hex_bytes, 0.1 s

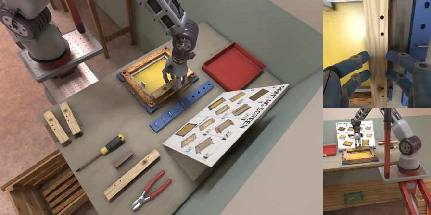R 113 606 425, 0 100 0, 64 0 -77, 26, tips 18 -19 146, 18 22 146, -18 23 146, -18 -19 146. Base. Camera 1505, 9 90 43, 100 -10 0

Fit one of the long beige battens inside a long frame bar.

7FE80D8218008007F2E95800800800800800800800800800800800800800800800
